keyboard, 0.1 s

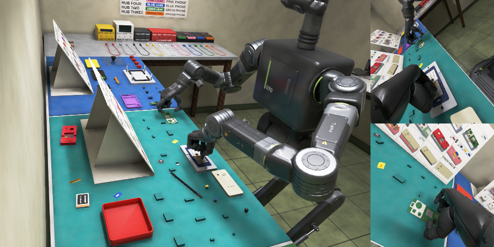R 0 611 1231, 0 100 0, -91 0 -41, 30, tips 16 16 107, 16 78 108, 6 44 74, -10 40 66, -22 39 59. L 131 606 905, 0 100 0, 38 0 -92, 0, tips 21 -44 80, 17 -46 124, 6 -43 75, -10 -40 66, -22 -39 60. Base. Camera 634, 6 47 88, 99 -12 0

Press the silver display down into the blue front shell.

-
